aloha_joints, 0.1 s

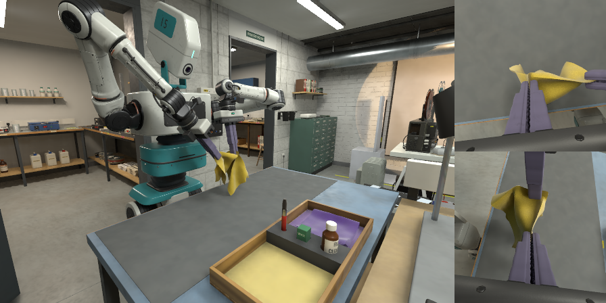R joints 154 21 -146 137 -155 -13 85, 304 15 183, 5 65 -76, 100 1 7, 2. L joints 102 36 -76 138 101 -99 -78, 302 116 183, 20 0 -98, 0 -100 0, 2. Torso joints 370. Base. Camera 892 -532 364, -68 70 -20, 72 70 -1
[1.772, 0.634, -1.318, 2.403, 1.762, -1.735, -1.357, 0.02, 2.691, 0.363, -2.545, 2.388, -2.703, -0.227, 1.484, 0.02, 0.370, 0.000, 0.000, 0.000]

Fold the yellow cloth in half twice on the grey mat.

[1.739, 0.608, -1.355, 2.376, 1.715, -1.725, -1.366, 0.03, 2.538, 0.536, -2.539, 2.451, -2.780, -0.063, 1.331, 0.03, 0.370, 0.000, 0.000, 0.000]
